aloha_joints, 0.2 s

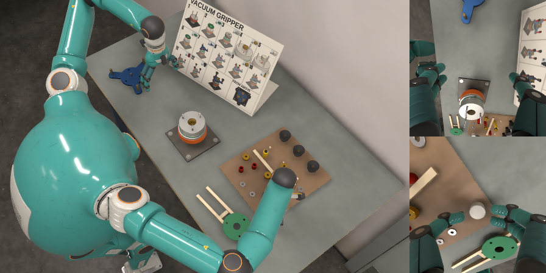R joints 92 91 -73 103 -82 81 -28, 482 -378 28, 0 1 -100, -47 -88 0, 41, tips 0 -30 130, 12 28 130, -12 28 130. L joints 126 82 -77 126 -64 91 83, 378 194 171, 0 0 -100, 98 17 0, 116, tips 0 67 145, 12 -66 147, -12 -66 146. Torso joints 416. Base. Camera 63 -672 1284, 25 44 -86, 87 -50 0
[2.194, 1.425, -1.346, 2.200, -1.124, 1.597, 1.443, 0.92, 0.000, 0.067, 0.145, 0.012, -0.066, 0.147, -0.012, -0.066, 0.146, 1.611, 1.583, -1.274, 1.801, -1.431, 1.408, -0.482, 0.32, 0.000, -0.030, 0.130, 0.012, 0.028, 0.130, -0.012, 0.028, 0.130, 0.416, 0.000, 0.000, 0.000]

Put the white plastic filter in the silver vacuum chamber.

[2.182, 1.421, -1.353, 2.200, -1.132, 1.588, 1.441, 0.92, 0.000, 0.067, 0.145, 0.012, -0.066, 0.147, -0.012, -0.066, 0.147, 1.599, 1.571, -1.302, 1.795, -1.443, 1.377, -0.482, 0.32, 0.000, -0.030, 0.130, 0.012, 0.028, 0.130, -0.012, 0.028, 0.130, 0.419, 0.000, 0.000, 0.000]
